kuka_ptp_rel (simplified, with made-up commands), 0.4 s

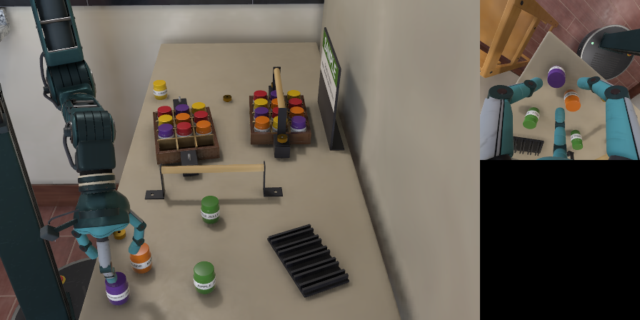R joints 91 19 87 -10 -68 -164, 56 -472 938, 1 1 -100, 29 96 2, 65, tips 0 -41 153, 36 21 153, -35 20 153. Torso joints 807. Base. Camera -4 -1166 1632, 34 74 -59, 91 -42 -1

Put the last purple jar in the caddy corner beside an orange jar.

PTP_REL {A1 0.34, A2 0.82, A3 -3.72, A4 -0.40, A5 2.75, A6 0.60}
GRIP(65.5)
